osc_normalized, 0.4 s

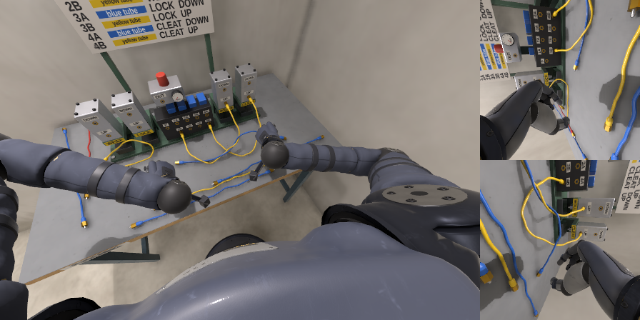R 452 -265 110, 26 -70 -67, 93 36 -1, 17, tips 15 24 124, 16 69 126, 6 43 74, -10 41 66, -21 39 60. L 407 183 110, 20 72 -67, -96 28 2, 17, tips 15 -25 125, 15 -69 125, 7 -44 74, -10 -40 66, -21 -39 60. Base. Camera 115 -20 599, 50 -16 -85, -30 -95 0

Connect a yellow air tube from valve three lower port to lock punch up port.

[-0.170, -0.123, -0.109, -0.021, -0.018, -0.273, 0.64, 0.000, 0.000, 0.000, 0.000, 0.000, 0.000, 0.000, 0.000, 0.000, 0.000, 0.000, 0.000, 0.000, 0.000, 0.000, -0.198, 0.118, -0.107, 0.025, -0.029, 0.330, 0.65, 0.000, 0.000, 0.000, 0.000, 0.000, 0.000, 0.000, 0.000, 0.000, 0.000, 0.000, 0.000, 0.000, 0.000, 0.000, 0.000, 0.000, 0.000]
